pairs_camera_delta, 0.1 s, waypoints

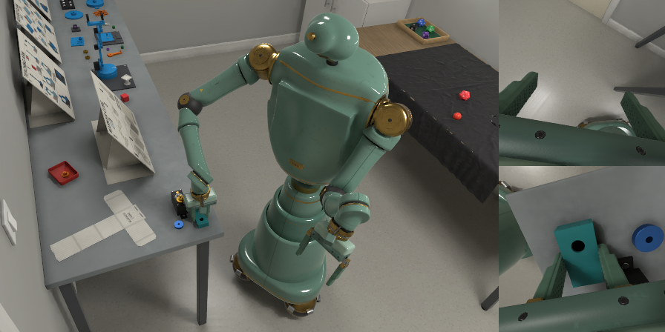R -186 188 1587, -9 71 70, -91 22 -35, 41. L 185 282 1190, -44 81 38, -63 -58 51, 110. Base. Camera 1280, 9 -71 -70

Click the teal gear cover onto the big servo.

R: position x=+0 y=+0 z=+0 rotation rx=-0.2 ry=+0.1 rz=-0.1 grip=-10 | L: position x=+0 y=+0 z=+0 rotation rx=+0.3 ry=+0.4 rz=-0.3 | base forward=+0 left=+0 turn_left=-0.1
